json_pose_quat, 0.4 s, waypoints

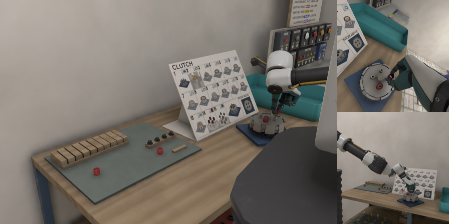R 319 -662 110, 17 -4 -98, -25 -97 0, 6, tips 15 33 124, 15 62 125, 7 45 63, -10 43 56, -22 42 51. Base. Camera 19 395 512, 56 -74 -37, -80 -60 -1
{"arm": {"position": [0.319, -0.662, 0.110], "rotation": [0.012, 0.988, -0.124, 0.088], "gripper": 0.006, "thumb": [0.015, 0.033, 0.124], "index": [0.015, 0.062, 0.125], "middle": [0.007, 0.045, 0.063], "ring": [-0.010, 0.043, 0.056], "little": [-0.022, 0.042, 0.051]}, "base": [0.000, 0.000, 0.000]}

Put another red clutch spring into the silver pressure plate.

{"arm": {"position": [0.319, -0.661, 0.103], "rotation": [0.014, 0.985, -0.125, 0.116], "gripper": 0.000, "thumb": [0.016, 0.045, 0.120], "index": [0.017, 0.051, 0.122], "middle": [0.007, 0.045, 0.062], "ring": [-0.010, 0.044, 0.055], "little": [-0.021, 0.041, 0.051]}, "base": [0.000, 0.000, -0.001]}
